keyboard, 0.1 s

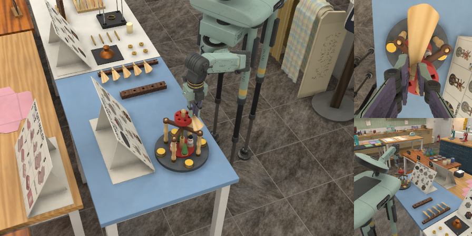R 93 1144 1217, 0 100 1, -89 0 -46, 12. Base. Camera 1430, 2 70 72, 100 -2 0

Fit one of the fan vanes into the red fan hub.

> a6 f1 x4
